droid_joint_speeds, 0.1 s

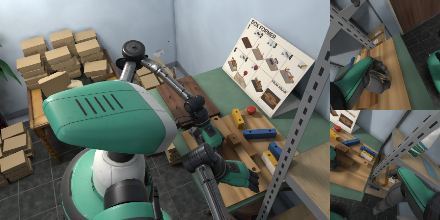R joints 116 52 -67 142 82 -103 85, 381 -104 1005, 0 0 -100, 100 0 0, 96, tips 15 -12 123, 21 106 124, 4 106 125, -13 107 122, -28 104 102. L joints -38 108 43 136 95 -38 -7, 398 133 830, 0 0 -100, -44 90 0, 19, tips 16 -30 124, 24 -64 125, 6 -66 125, -10 -40 65, -21 -39 59. Torso joints 153. Base. Camera 165 -477 1743, 9 70 -71, 98 -20 -8

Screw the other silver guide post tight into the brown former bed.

[0.00, 0.01, 0.00, 0.00, 0.00, 0.00, 0.00, 0.00, 0.000, 0.000, 0.000, 0.000, 0.000, 0.000, 0.000, 0.000, 0.000, 0.000, 0.000, 0.000, 0.000, 0.000, 0.000, 0.00, 0.01, 0.00, 0.00, -0.01, 0.01, 0.01, 0.99, 0.003, -0.056, -0.030, -0.005, 0.029, -0.011, -0.004, 0.027, -0.017, 0.000, 0.000, 0.000, 0.000, 0.000, 0.000, 0.000, 0.000, 0.000, 0.00]
